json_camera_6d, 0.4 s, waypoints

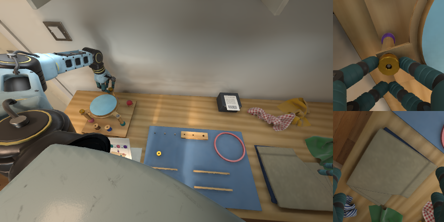R 542 230 369, 0 53 85, -52 -72 46, 112, tips 19 -66 131, 19 66 131, -19 66 131, -19 -66 131. L -360 -142 776, -7 51 86, -44 75 -49, 22, tips 18 19 131, 19 -19 131, -19 -7 131, -19 7 131. Base. Head 29 57. Camera 718, 0 -54 -84
{"right": {"position": [0.542, 0.230, 0.369], "rotation": [-0.852, 0.442, -0.280, -0.523, -0.720, 0.455], "gripper": 0.112, "thumb": [0.019, -0.066, 0.131], "index": [0.019, 0.066, 0.131], "middle": [-0.019, 0.066, 0.131], "ring": [-0.019, -0.066, 0.131]}, "left": {"position": [-0.360, -0.142, 0.776], "rotation": [0.896, 0.407, -0.176, -0.439, 0.755, -0.487], "gripper": 0.022, "thumb": [0.018, 0.019, 0.131], "index": [0.019, -0.019, 0.131], "middle": [-0.019, -0.007, 0.131], "ring": [-0.019, 0.007, 0.131]}, "base": [0.000, 0.000, 0.000], "head": [0.500, 1.000]}

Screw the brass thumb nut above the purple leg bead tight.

{"right": {"position": [0.542, 0.230, 0.370], "rotation": [-0.852, 0.442, -0.280, -0.523, -0.720, 0.456], "gripper": 0.112, "thumb": [0.019, -0.066, 0.131], "index": [0.019, 0.066, 0.131], "middle": [-0.019, 0.066, 0.131], "ring": [-0.019, -0.066, 0.131]}, "left": {"position": [-0.352, -0.148, 0.780], "rotation": [0.446, 0.789, -0.422, -0.894, 0.374, -0.245], "gripper": 0.005, "thumb": [0.018, 0.009, 0.128], "index": [0.019, -0.003, 0.125], "middle": [-0.019, 0.007, 0.124], "ring": [-0.019, -0.007, 0.124]}, "base": [0.000, 0.000, 0.000], "head": [0.499, 0.998]}
